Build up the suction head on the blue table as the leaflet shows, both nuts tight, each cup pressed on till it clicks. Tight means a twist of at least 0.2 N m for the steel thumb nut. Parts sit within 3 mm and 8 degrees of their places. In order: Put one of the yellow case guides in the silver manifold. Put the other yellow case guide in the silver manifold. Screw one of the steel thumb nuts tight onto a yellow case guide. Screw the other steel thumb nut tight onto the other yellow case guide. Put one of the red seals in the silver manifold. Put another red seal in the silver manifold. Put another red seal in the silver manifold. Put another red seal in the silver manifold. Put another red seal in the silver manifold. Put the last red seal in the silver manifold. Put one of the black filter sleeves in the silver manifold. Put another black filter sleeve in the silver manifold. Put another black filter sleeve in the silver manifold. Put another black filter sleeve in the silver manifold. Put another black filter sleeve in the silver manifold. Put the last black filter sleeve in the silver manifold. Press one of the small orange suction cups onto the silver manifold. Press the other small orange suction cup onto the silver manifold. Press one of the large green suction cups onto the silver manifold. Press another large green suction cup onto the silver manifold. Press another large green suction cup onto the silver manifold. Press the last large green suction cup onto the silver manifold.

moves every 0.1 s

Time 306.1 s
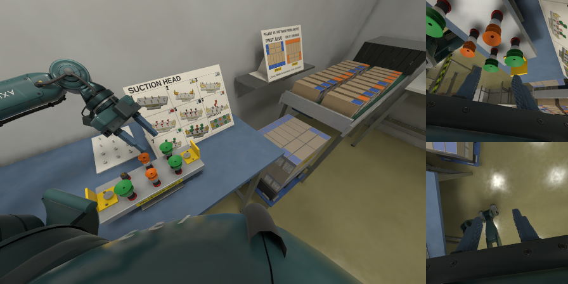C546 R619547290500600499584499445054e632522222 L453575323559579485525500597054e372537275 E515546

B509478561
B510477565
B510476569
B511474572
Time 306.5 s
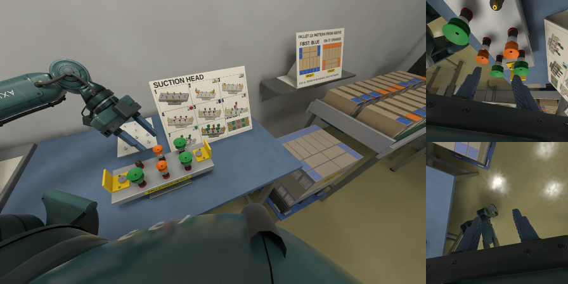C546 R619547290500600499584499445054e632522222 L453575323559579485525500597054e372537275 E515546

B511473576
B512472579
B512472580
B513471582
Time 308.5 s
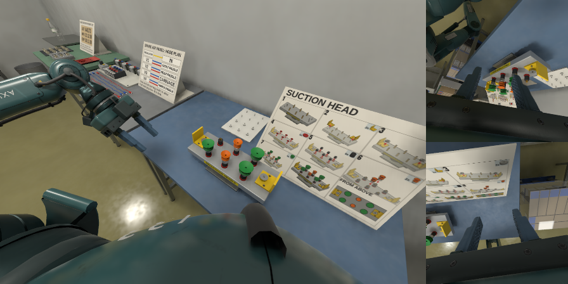C546 R619547290500600499584499445054e632522222 L453575323559579485525500597054e372537275 E515546

L499500500 B504489529
B503492522
B502495516
B501497510
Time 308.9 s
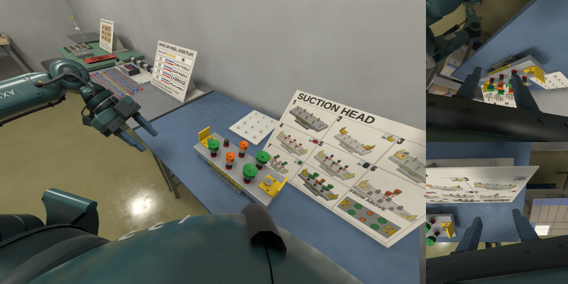C546 R619547290500600499584499445054e632522222 L453575323559579485525500597054e372537275 E515546

hold
hold
R508500499501504501506
R517501499502508502500
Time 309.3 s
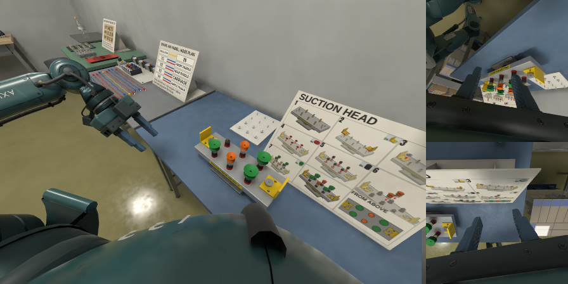C546 R620547290500600500583500444054e632522222 L453575323559579485525500597054e372537275 E515546

R526501498503513503500
R533501497504517504500
R536501496504518504500
R536501496504518504500
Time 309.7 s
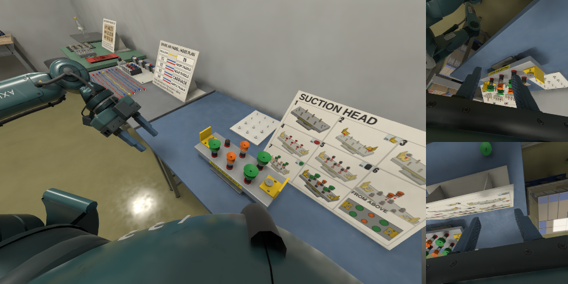C546 R634547289495600506567508426060e633525218 L453575323559579485525500597054e372537275 E515546

R536502496504518505500
R536502496504518505500
R537501496503518505500
R536501497503517506500
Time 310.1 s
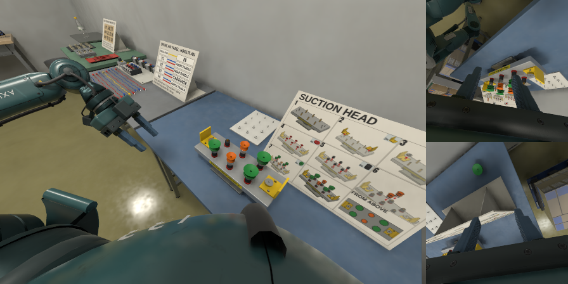C546 R650548287489598514543517411060e633527216 L453575323559579485525500597054e372537275 E515546

R536503498503517506500
R536504498503518506500
R535507500502518507500
R533510503502517507500e499492514
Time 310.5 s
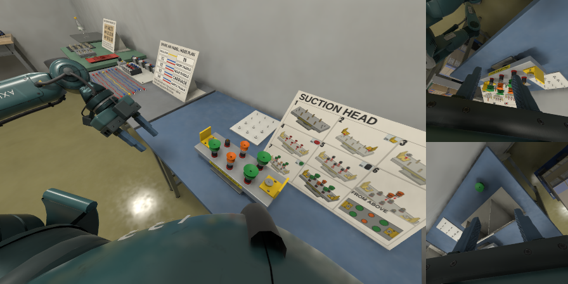C546 R666550286483596522516524404060e633526219 L453575323559579485525500597054e372537275 E515546

R528517508502517507500
R521522512502517507500
R511528516501517508500
R502530519501517508500
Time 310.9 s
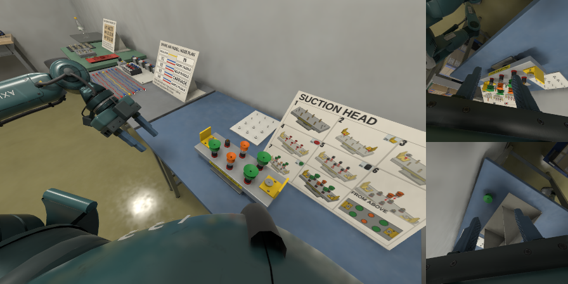C546 R675559291478593529487527404060e633526226 L453575323559579485525500597054e372537275 E515546

R494530520501517509500
R490530520501516509500
R488530519501516510500
R486529519500516510500
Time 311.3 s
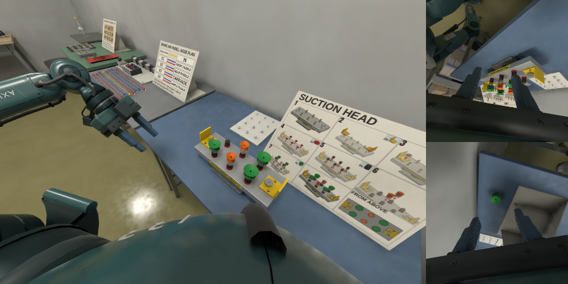C546 R671573300473589536460524411060e633531227 L453575323559579485525500597054e372537275 E515546

R485529518500516510500
R485529518500516511500
R486529517500516511500
R486529517500515511500
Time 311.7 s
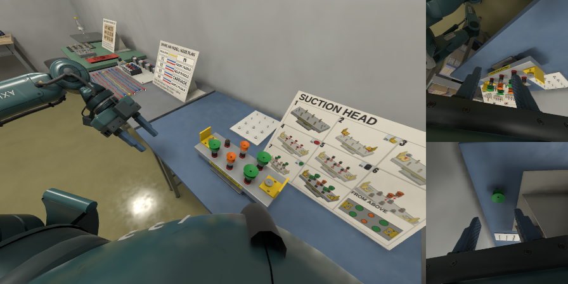C546 R666584307469585542439516422060e633535227 L453575323559579485525500597054e372537275 E515546

R486530516500515512500
R486530516499514512500
R488529514499512510500
R490526512499509507500
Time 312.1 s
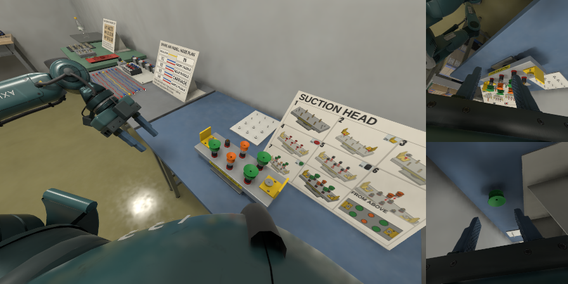C546 R660597315464580548422503438060e633540230 L453575323559579485525500597054e372537275 E515546

R492524509500505504500
R494521508
R497512504
hold
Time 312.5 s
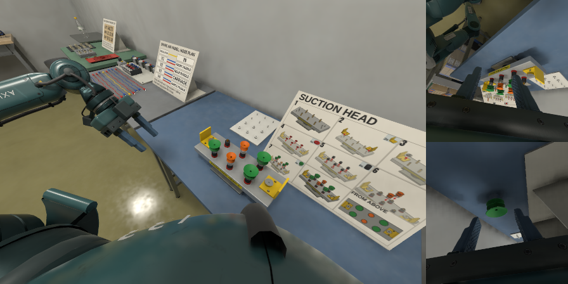C546 R657608319463578551418498443060e632543233 L453575323559579485525500597054e372537275 E515546

R500500500
hold
R500501501
R496508506
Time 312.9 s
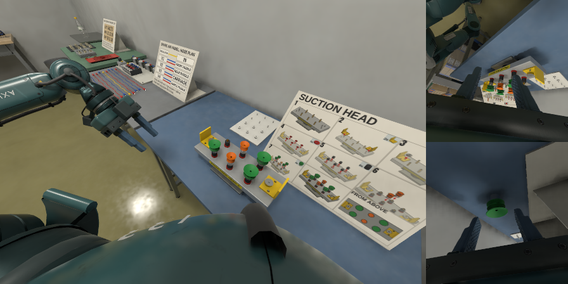C546 R657608319464578551418499443060e632543233 L453575323559579485525500597054e372537275 E515546

R492515511
R492516511
R495513508
R498508504
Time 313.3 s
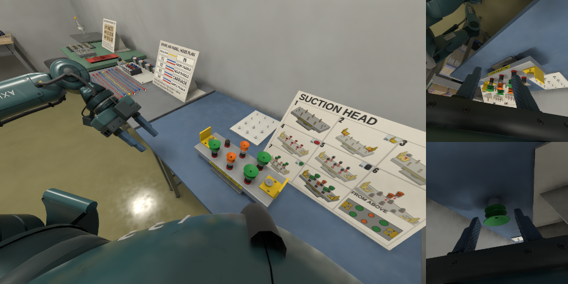C546 R654614323464578551418499443060e631546237 L453575323559579485525500597054e372537275 E515546

R499503502
hold
R500500500500500500460
R500500500500500500460
R500500500500500500460
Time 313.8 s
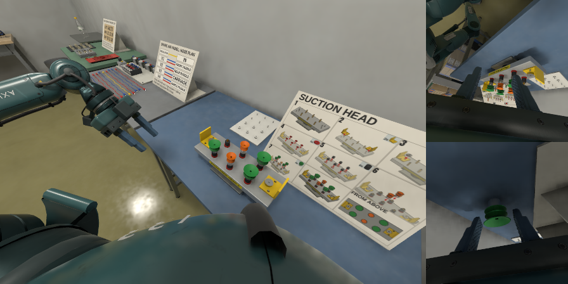C546 R654615324464578551418499443051e631547238 L453575323559579485525500597054e372537275 E515546

R500500500500500500460
R500500500500500500460
R500500500500500500490
R500500500500500500490
R500500500500500500490
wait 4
R501492498e501492496
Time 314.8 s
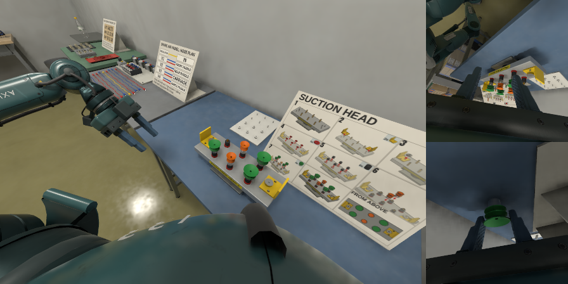C546 R654615324464578551418499443042e631547238 L453575323559579485525500597054e372537275 E515546

R503482494
R508473486
R513467477
R517464470
